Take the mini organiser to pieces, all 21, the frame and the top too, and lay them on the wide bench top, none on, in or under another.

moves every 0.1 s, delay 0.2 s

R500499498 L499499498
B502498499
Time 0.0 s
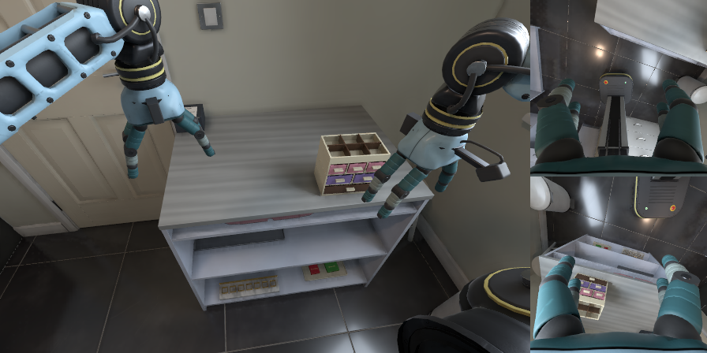C545 R560582322499600500411499455111t519434631i519566631m481566631r481434631e614528267 L459574336499600500590501543112t519566631i519434631m481434631r481566631e423539271 E475545

B507493495
L500500499 B514485490
B521476486
B528469482
R502502503 B533462477
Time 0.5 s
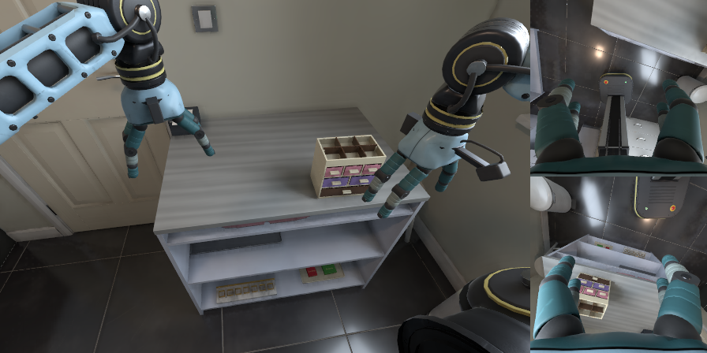C544 R562579327499600500410499457111t519434631i519566631m481566631r481434631e614525272 L460571343499600500591500542112t519566631i519434631m481434631r481566631e424536277 E475545

B538457473
B542452471
B545449469
B547447468
B547446467
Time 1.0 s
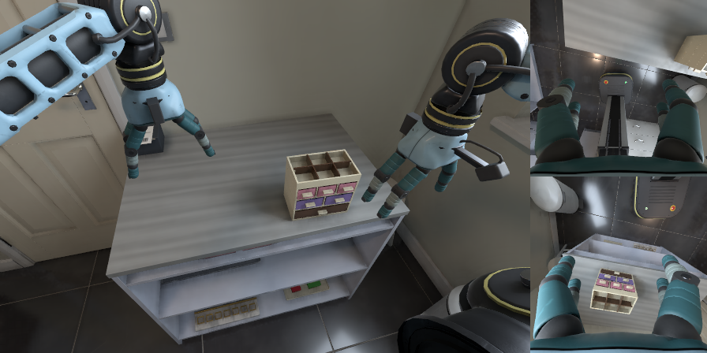C545 R563581324499600500410499457111t519434631i519566631m481566631r481434631e614527267 L462573340499600500591501542112t519566631i519434631m481434631r481566631e424537271 E475545

B547446468
B546448469
B543451470
B539455472
B535460476
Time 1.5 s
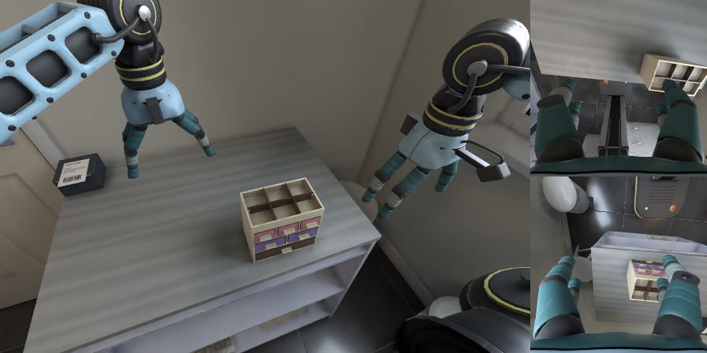C545 R560580324499600499410498457111t519434631i519566631m481566631r481434631e611525266 L459571340499600499591501542112t519566631i519434631m481434631r481566631e420536271 E475545

B530467480
B524474484
B517482488
B509490493
hold
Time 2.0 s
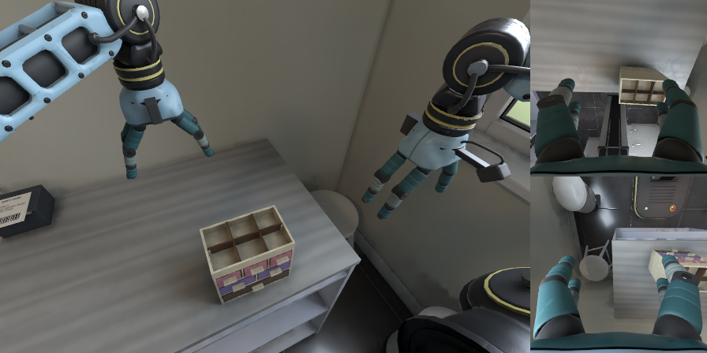C545 R559581319499600499410498456111t519434631i519566631m481566631r481434631e611526262 L458572334499600499591501543112t519566631i519434631m481434631r481566631e420536267 E475545

hold
hold
hold
hold
hold
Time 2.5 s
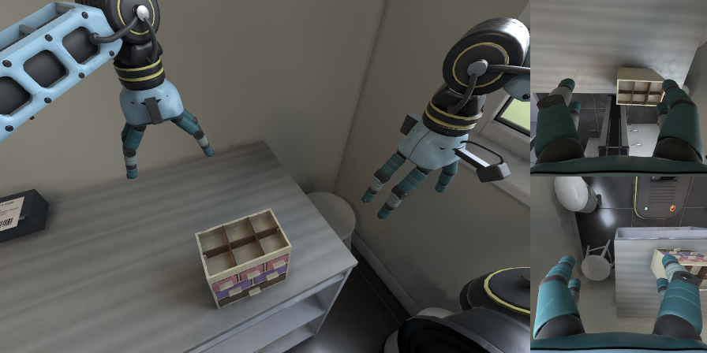C545 R560583324499600500410499456111t519434631i519566631m481566631r481434631e614529269 L459575338499600500590501543112t519566631i519434631m481434631r481566631e423539273 E475545

hold
hold
E501500
E517505
L500500499 E545514
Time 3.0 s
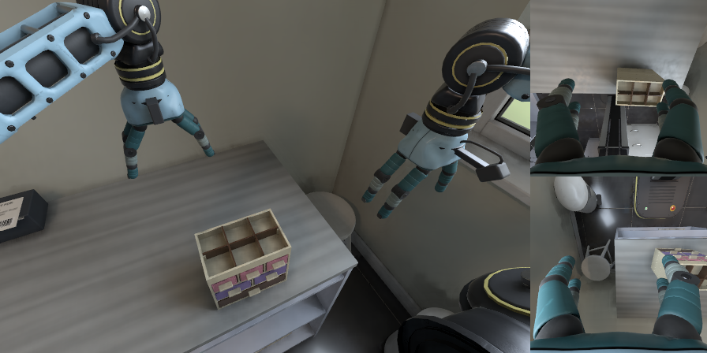C545 R560583323499600500410499456111t519434631i519566631m481566631r481434631e614529269 L459575338499600500590501543112t519566631i519434631m481434631r481566631e423539273 E475545

E575524
E592529
E585527
E558518
hold
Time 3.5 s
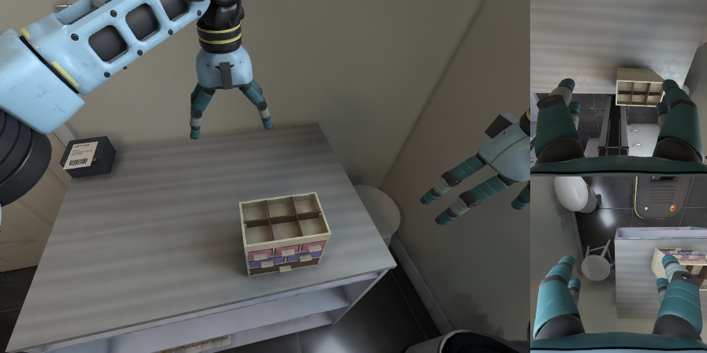C549 R580579306499600500402499478111t519434631i519566631m481566631r481434631e620524240 L485571344499600500598501521112t519566631i519434631m481434631r481566631e435535289 E491550

hold
hold
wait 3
L500502495t500494500i500506500m500506500r500494500
L503505491t500488500i500512500m500512500r500488500
L506511483500501500500t500488500i500512500m500512500r500488500
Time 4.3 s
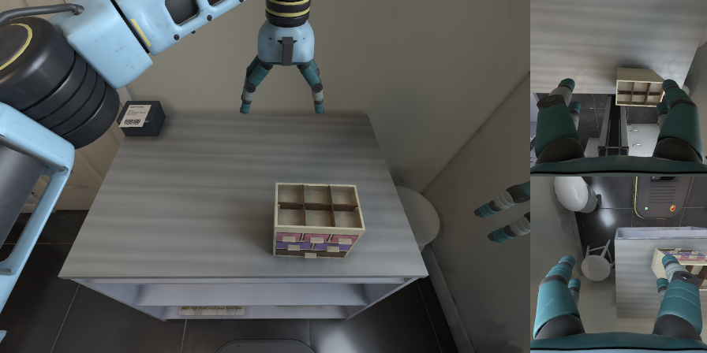C553 R594578289499600500400499499111t519434631i519566631m481566631r481434631e619524216 L509570345499600500600501500112t519566631i519434631m481434631r481566631e448535302 E500553

L510516476t500489500i500511500m500511500r500489500
L515522467500502500500t500489500i500511500m500511500r500489500
L519527460t500489500i500511500m500511500r500489500
L521531455500502499500t500489500i500511500m500511500r500489500
L521534453499503499500t500489500i500511500m500511500r500489500
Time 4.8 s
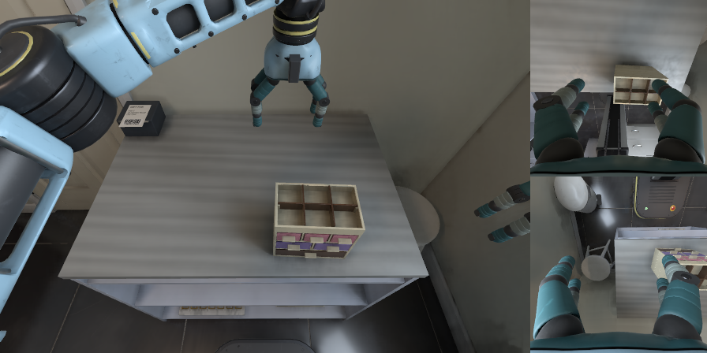C553 R594578289499600500400499499111t519434631i519566631m481566631r481434631e619524216 L512575339499600500600501499086t519550631i519448631m481448631r481552631e446537302 E500553

L519536457t500489500i500511500m500511500r500489500
L516537464499502500500t500488500i500511500m500511500r500489500
L512538474t500488500i500512500m500512500r500488500
L508539481t500489500i500512500m500512500r500488500
L503540489t500494500i500511500m500511500r500489500
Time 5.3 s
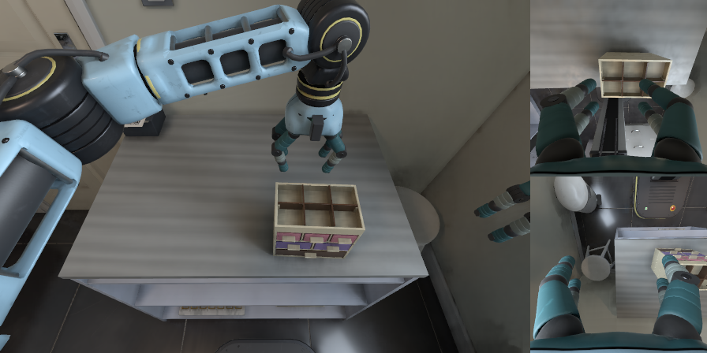C553 R594578289499600500400499499111t519434631i519566631m481566631r481434631e619524216 L520588323499600500600501496053t519533631i519464631m481464631r481536631e445543304 E500553

L501538493t500496500i500506500m500506500r500494500
L499532497t500497499i500504499m500504499r500496499
L498523498t500499500
L498514499
Li500501500m500501500r500499500
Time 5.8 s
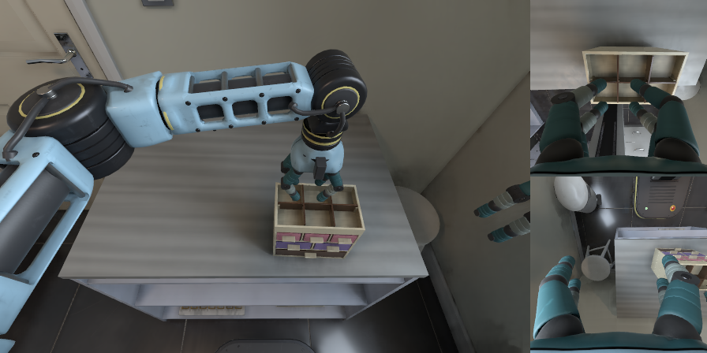C553 R594578289499600500400499498111t519434631i519566631m481566631r481434631e619524216 L522603319499600500600501496030t519522631i519476631m481476631r481524631e446550304 E500553

hold
hold
hold
hold
hold
L499499498
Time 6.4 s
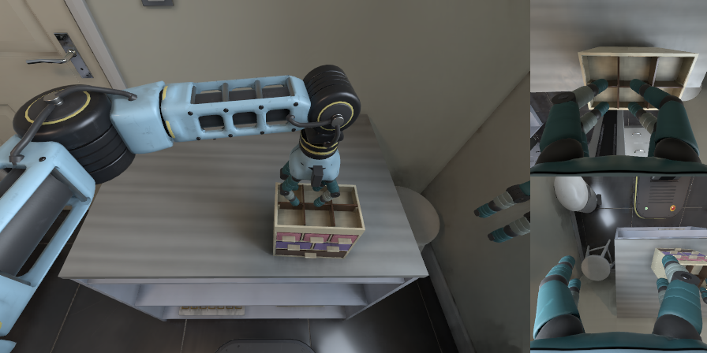C553 R594578289499600500400499499111t519434631i519566631m481566631r481434631e619524216 L522606319499600500600501496028t519522631i519478631m481478631r481522631e446552304 E500553

L498499498
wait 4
L499501499
L499503499
L499505499
L499506499
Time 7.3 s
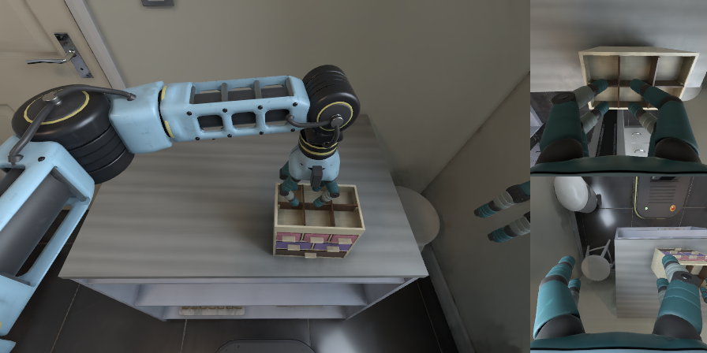C553 R594578289499600500400499499111t519434631i519566631m481566631r481434631e619524216 L521607319499600500600501496028t519522631i519478631m481478631r481522631e445552304 E500553

L499507499
L499507499
L499507499
L499507499
L499507499
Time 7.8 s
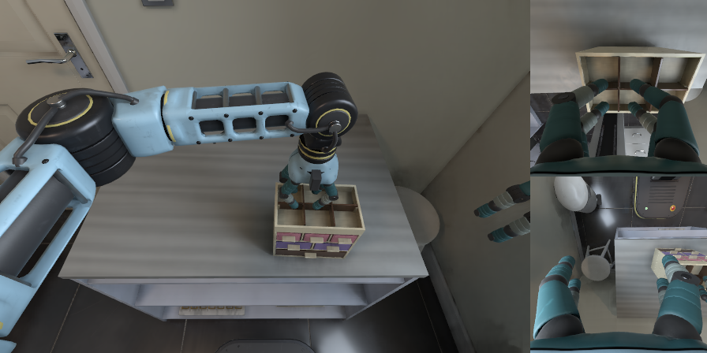C553 R594578289499600500400499499111t519434631i519566631m481566631r481434631e619524216 L521609319499600500600501496028t519522631i519478631m481478631r481522631e445553304 E500553

L499508499
L499508499
L499508499
L499508498
L499508498500501499500
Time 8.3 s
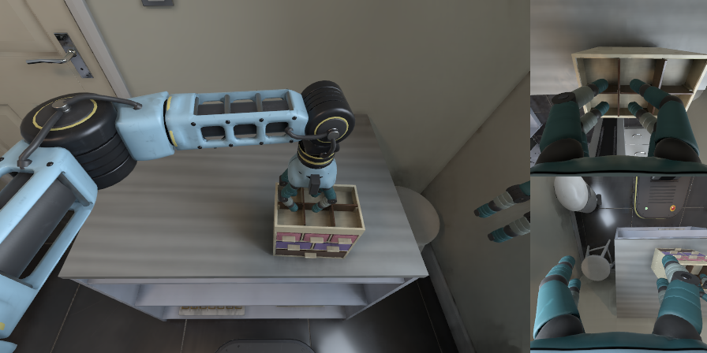C553 R594578289499600500400499499111t519434631i519566631m481566631r481434631e619524216 L521613319499600500600501496028t519522631i519478631m481478631r481522631e445555304 E500553

L499507498
hold
hold
hold
hold
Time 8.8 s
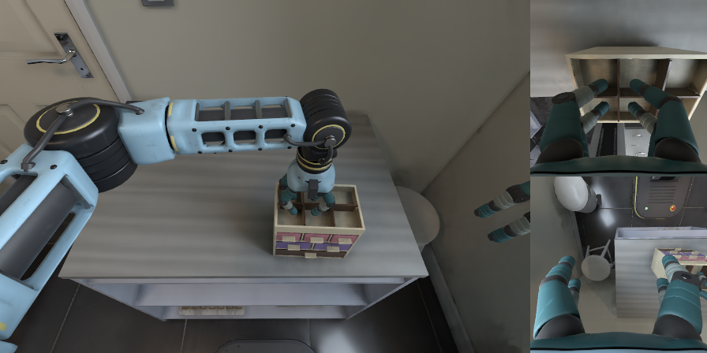C553 R594578289499600500400499499111t519434631i519566631m481566631r481434631e619524216 L521615318500600500600500495028t519522631i519478631m481478631r481522631e445556304 E500553

Lt500494500i500505500m500505500r500495500
hold
Lt500494500
Lt500494500i500505500m500505500r500495500
Lt500494500i500505500m500505500r500495500
Lt500494500
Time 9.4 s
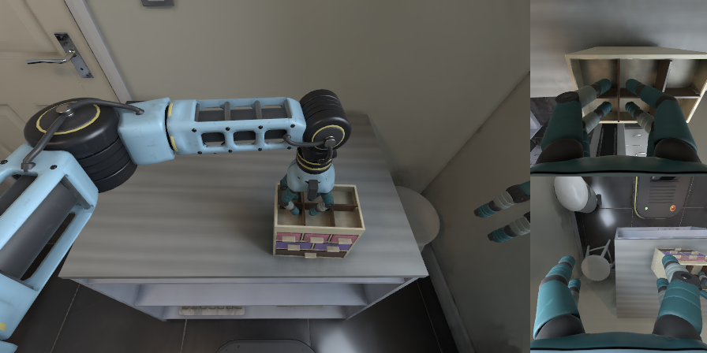C553 R594578289499600500400499499111t519434631i519566631m481566631r481434631e619524216 L521615318500600500600500495018t519516631i519483631m481483631r481517631e445556304 E500553

Lt500494500i500505500m500505500r500495500
Lt500494500i500505500m500505500r500495500
Lt500494500i500505500m500505500r500495500
Li500505500m500505500r500495500
Lt500499499i500501500m500505500r500495500
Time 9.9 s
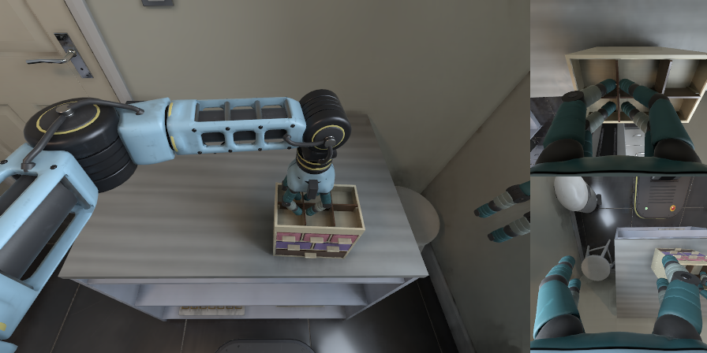C553 R594578289499600500400499499111t519434631i519566631m481566631r481434631e619524216 L521615318500600500600500495002t519507632i519489631m481489631r481511631e445556304 E500553

Li500500499m500505500r500499500
Lt500493497i500509496m500507497r500493497
Lt500487494i500517492m500514492r500485492
Lt500483492i500524488m500521487r500478487
Lm500520488
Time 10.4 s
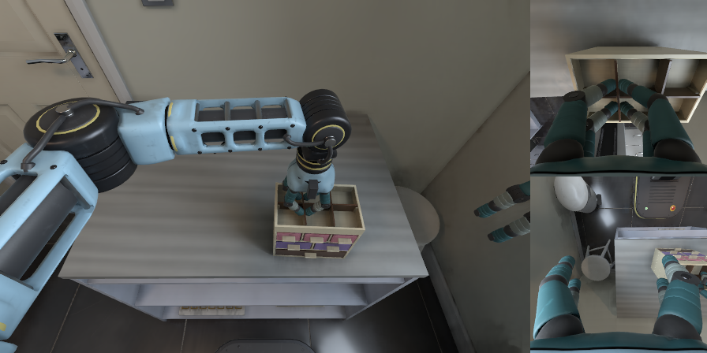C553 R594578289499600500400499499111t519434631i519566631m481566631r481434631e619524216 L521615318500600500600500495000t519505631i519490631m481493631r481508631e445556304 E500553

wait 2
L499498499
L499496499
L499494499
L499493500
L499492500
